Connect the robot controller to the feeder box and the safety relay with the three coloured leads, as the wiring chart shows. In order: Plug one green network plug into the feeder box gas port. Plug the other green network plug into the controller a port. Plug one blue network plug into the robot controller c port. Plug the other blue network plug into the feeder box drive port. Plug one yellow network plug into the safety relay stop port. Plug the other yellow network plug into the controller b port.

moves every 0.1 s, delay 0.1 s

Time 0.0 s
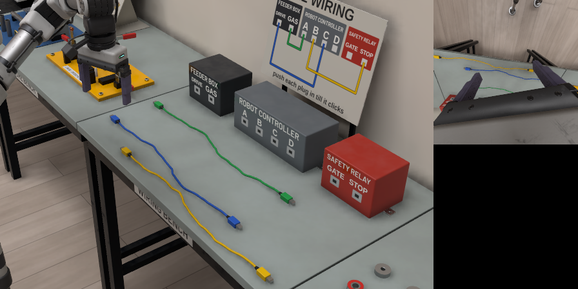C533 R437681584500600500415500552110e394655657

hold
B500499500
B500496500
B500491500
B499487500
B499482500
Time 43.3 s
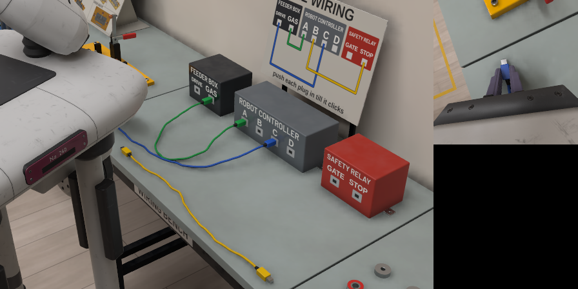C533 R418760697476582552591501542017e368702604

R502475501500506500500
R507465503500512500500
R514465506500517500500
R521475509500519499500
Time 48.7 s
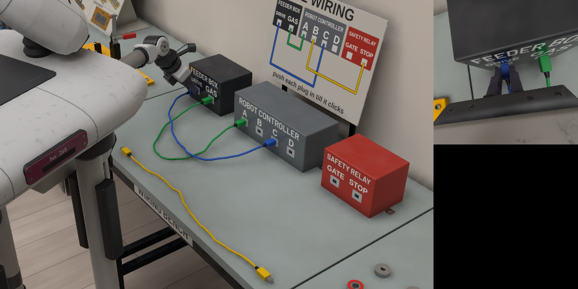C533 R482750725547581534559500419017e412706625

hold
hold
hold
hold
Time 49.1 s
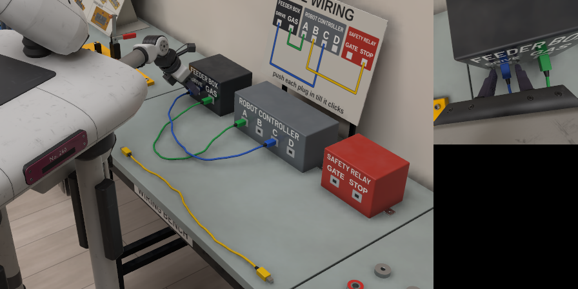C533 R482750725547582533559499419040e412706625

hold
R497495498
R492486494
R488477484500501500500
R489471471500504500500
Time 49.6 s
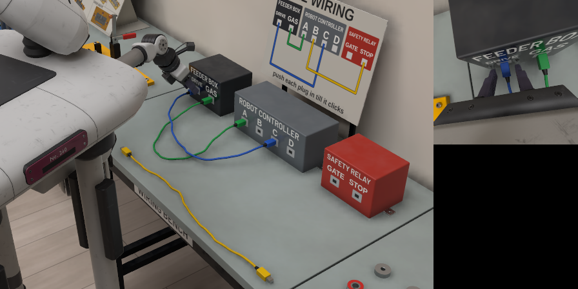C533 R480746723547582533559499419040e407704624

R495475458500507500500
R504484448500510500500
R511494443500512500500
R515500442499513500500
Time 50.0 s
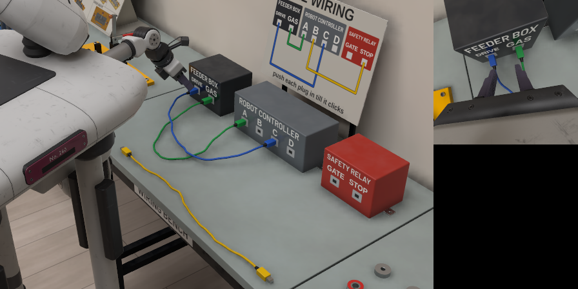C533 R479738705550582529550500413040e391702619

R516502442499513499500
R517502441499513499500
R516501441499513500500
R516501441499513500500
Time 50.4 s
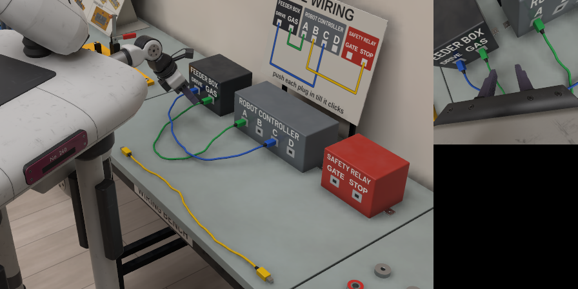C533 R484738685554582521536500407040e384704615

R516502442499513500500
R516502442499513500500
R516501441500514500500
R516501441500514500500
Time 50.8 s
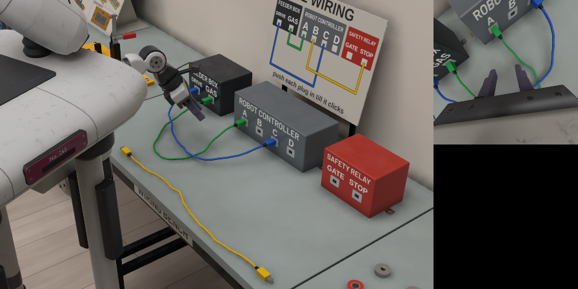C533 R490739661556582511519500402040e379705612

R516501442499513500500
R516502442499513500500
R516501442499513500500
R515501442499513500500
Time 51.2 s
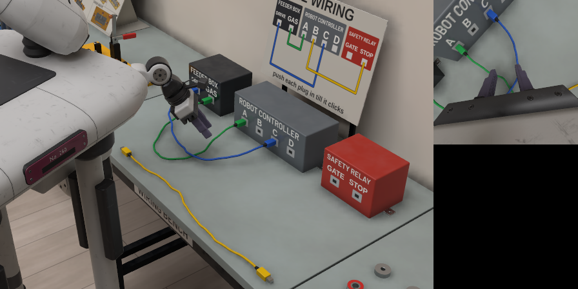C533 R498740634557582499498500400040e378706611

R515501442500513500500e507505505
R515501442500513499500
R515501442499513499500
R514501443499512500500
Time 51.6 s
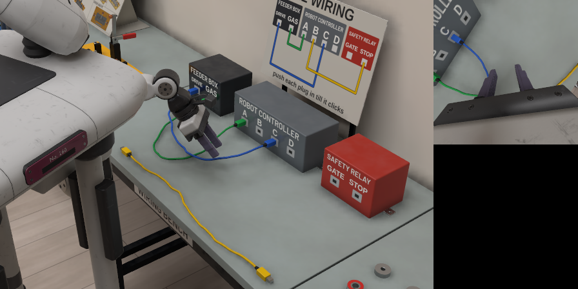C533 R504740611556582489480500402040e382707614

R514501442500513500500
R514501442500513500500
R514501443500513500500
R514501443499513500500
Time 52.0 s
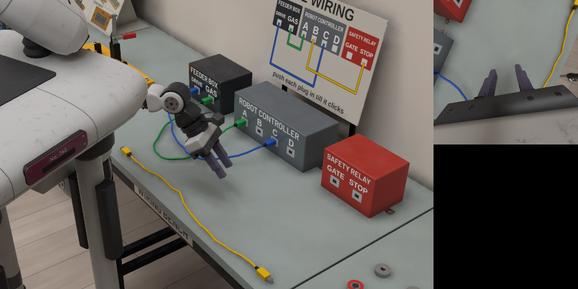C533 R509741590554582480465500406040e389706618

R514501443499513500500
R514502442500512500500
R514502443500512500500
R513501443499513500500
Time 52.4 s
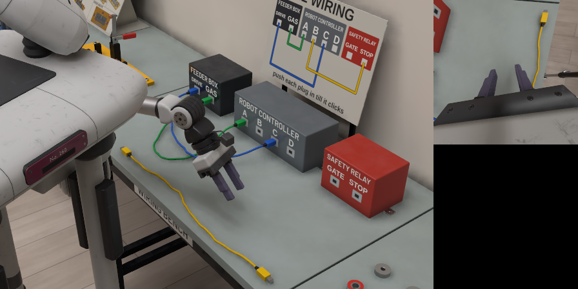C533 R515741563548582470448500415040e411703625

R513501443499513500500
R514503443500513500500
R514507445500514500500
R513513450500516500500
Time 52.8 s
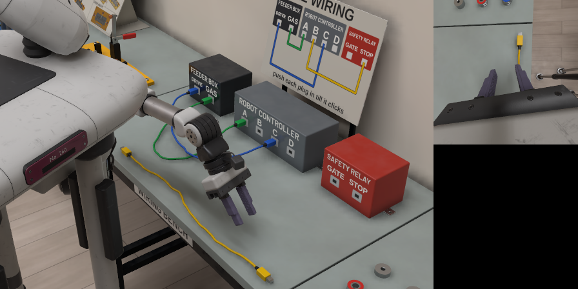C533 R521742540542582462433500426040e436701627

R509517462500515500500
R506517477500512499500
R503512490499507499500
R501506497
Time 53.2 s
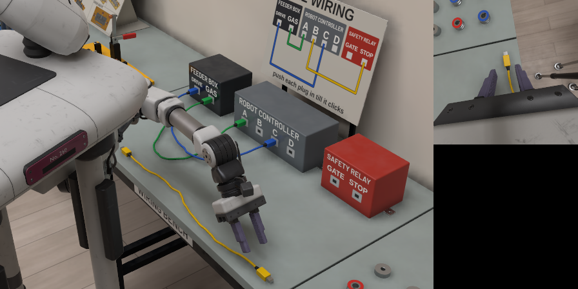C533 R524749526534582454420500440040e449705625

hold
R500500500
hold
R502503498
R505508493
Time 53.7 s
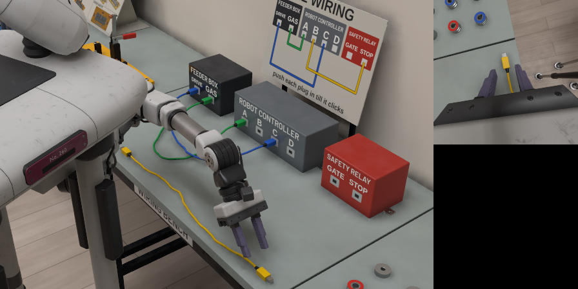C533 R524750526534582454419500441040e450706625

R508515489
R510520488
R509521489
R505517492500499500500
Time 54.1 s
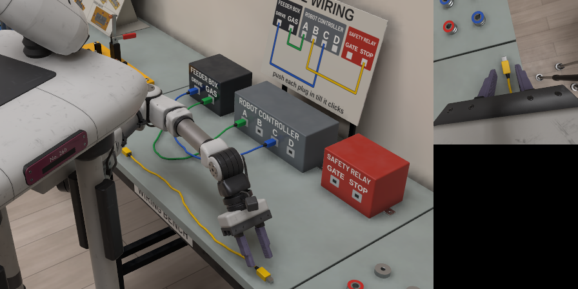C533 R528756522534582453419500441040e456709622

R502512496
hold
R501501500
hold
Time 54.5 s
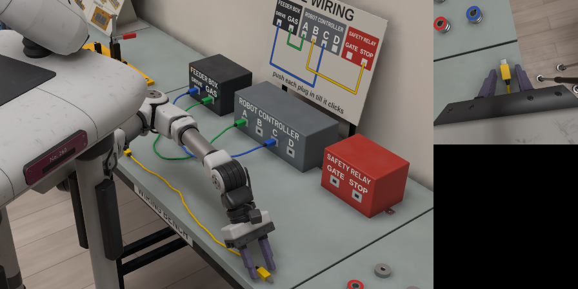C533 R529760520534582454420499440040e458711622

R500500500500500500460
hold
hold
hold
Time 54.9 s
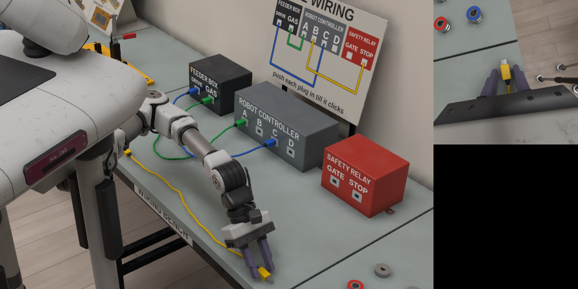C533 R529760520534582454420499440018e458711622

hold
hold
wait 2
R501489501500497500500
R502477502500494500500
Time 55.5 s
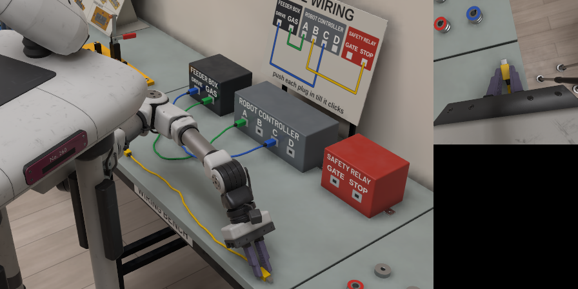C533 R529760520534582454420499440017e458711622

R506466505501489500500
R510465509500485500500
R517474516500482500500
R521487522500481500500
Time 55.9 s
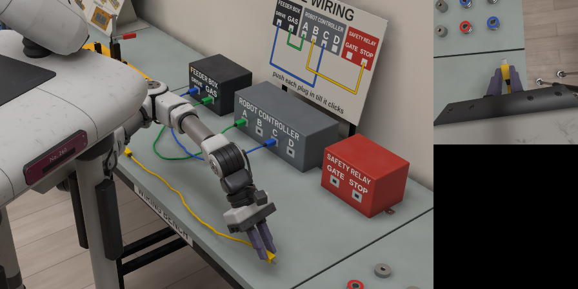C533 R533746524543582462434500425017e459703622

R524496524500480500500
R525500525500480499500
R525500525500480499500
R524500525501481500500
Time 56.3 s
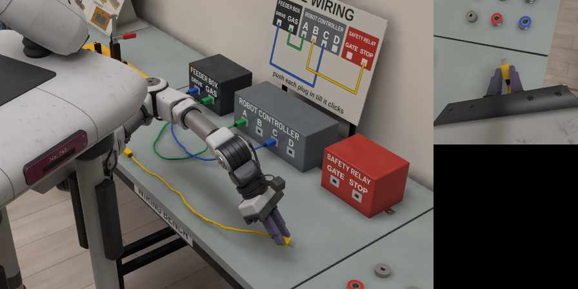C533 R543745534552582475457500410017e459702622

R524500525501480500500
R524500525500480500500
R523500526500480500500
R523500526500481500500
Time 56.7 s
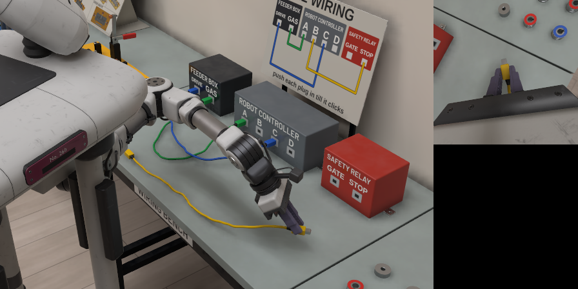C533 R551745543556582488480500402017e462702621

R523500525501481500500
R523500525501480500500
R523500526501480500500
R522500526500481499500
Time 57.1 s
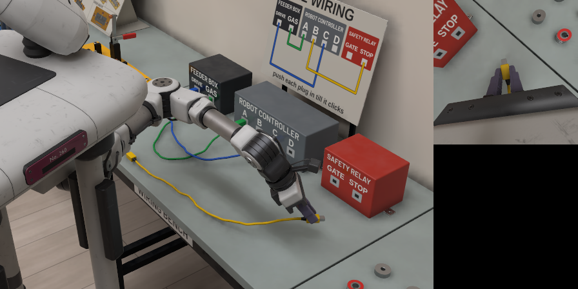C533 R562745555557582507512500401017e469701618

R522500525500481499500
R522501525501480500500
R522503524501480500500
R522505524501481500500
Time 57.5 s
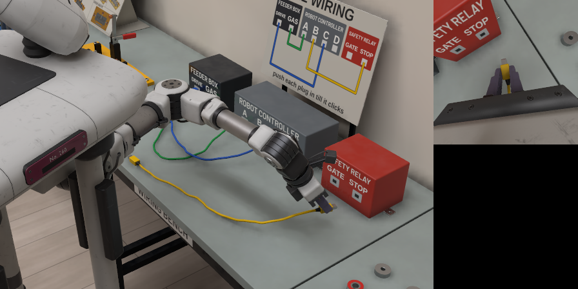C533 R571746565553582522538500408017e475700614

R521511523500481500500
R522515521500483500500
R520512518500489500500
R517505515500495500500
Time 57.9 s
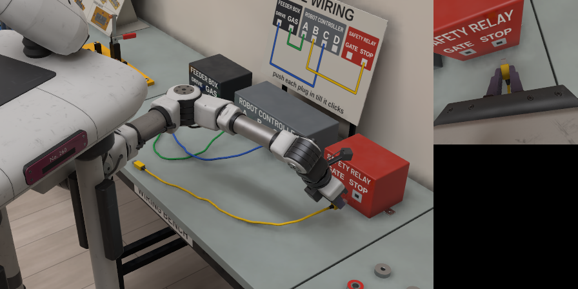C533 R580750574546582534558500419017e482703610

R510501509
hold
hold
R500500499
R501500500
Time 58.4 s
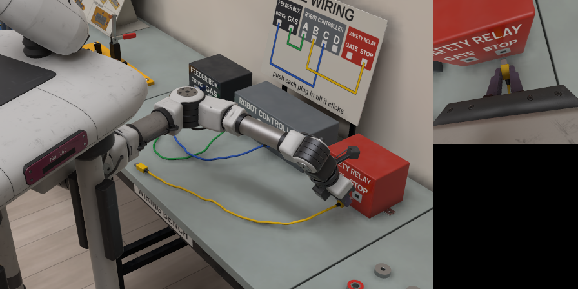C533 R583751576546582534559500419017e483703609

R503500501500499500500
R505499502
R507499503500499499500
R507499504
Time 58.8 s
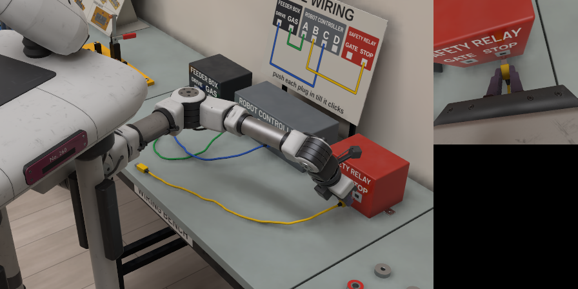C533 R584750576546582534560500420017e484703609

R505500504
R504500503
R504500503
R505500503
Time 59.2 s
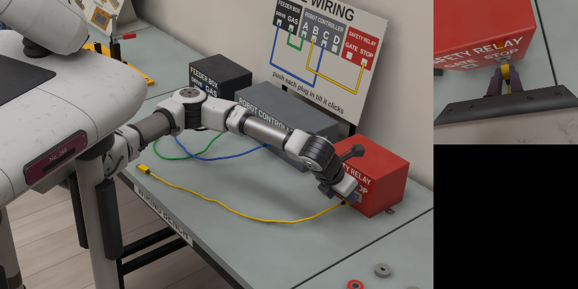C533 R587750578546582535560500420017e484703608

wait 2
R501500501500500500500
hold
R502500502
R504501503
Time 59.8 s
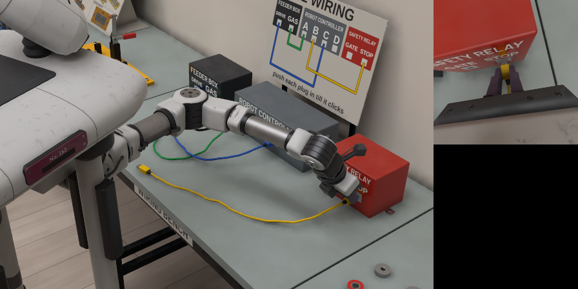C533 R587750578546582534560500420017e485703608

R506501505
R507501506
R508501506
R508501506
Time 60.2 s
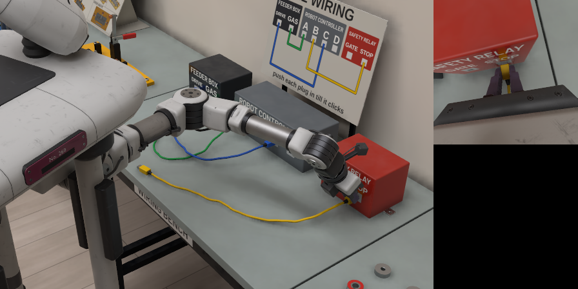C533 R588750579545582534560500420017e485703607

hold
R503501503
R501501501
R500501500
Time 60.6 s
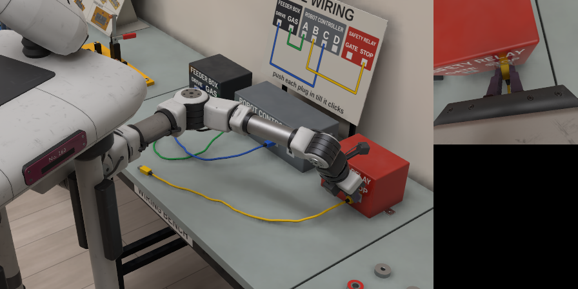C533 R589750580545582534560500420017e486703607

R499501499
hold
hold
R499500499500500500523
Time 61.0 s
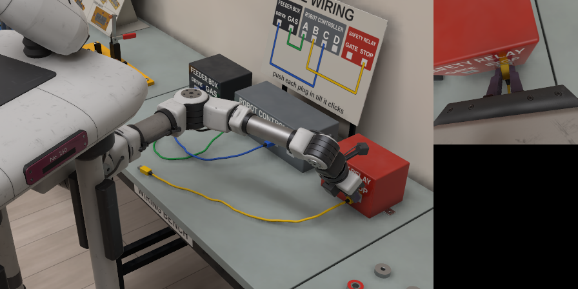C533 R589750580547581535560500420017e485703607

hold
hold
hold
hold
hold
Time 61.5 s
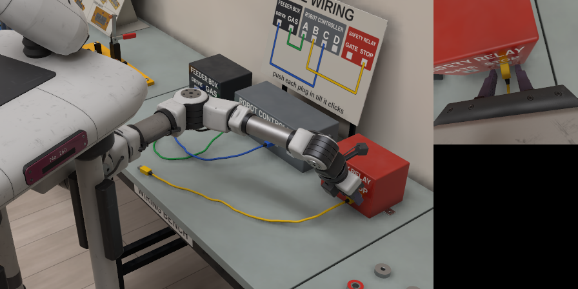C533 R589750579546581535560500420040e485703607

R499499500
R494491497
R488482493500499500500
R476473493500496500500
R464471496500492501500
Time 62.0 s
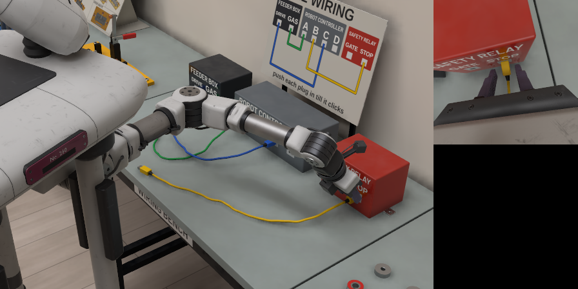C533 R585746577546581535561500421040e483700609

R454479504500487501500
R450490512500482500500
R449498518500480500500
R449501519500480500500e476490513
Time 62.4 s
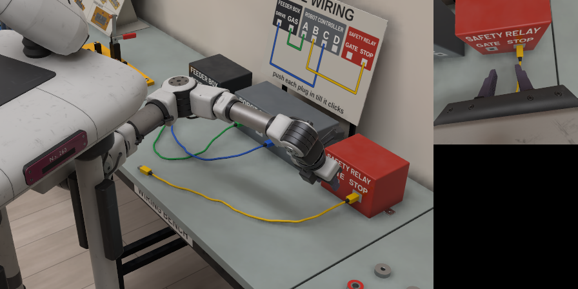C533 R569738579540582542573500431040e477697613

R450502519499480501500e474470511
R449502519500480501500e473462509
R449502520500480501500e473463506
R448502519500480501500e472472506
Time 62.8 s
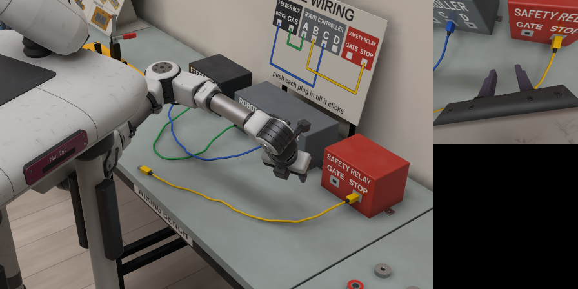C533 R546739587526581552590499457040e464684619

R448502519499479501500e470470504
R448502518499479501500e470477504
R449502518500480501500
R449502518500480501500
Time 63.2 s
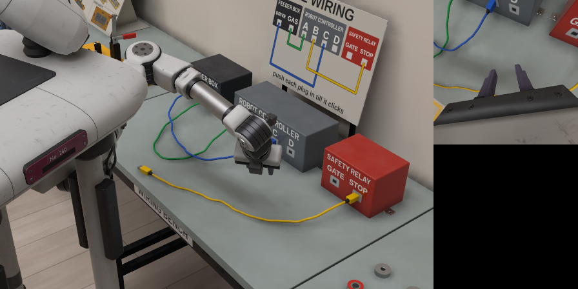C533 R525740595510582557599499484040e451675621

R449502518500480500500
R449502517500480500500e464489502
R449502517500480501500e463480498
R449501517499480501500e461484497
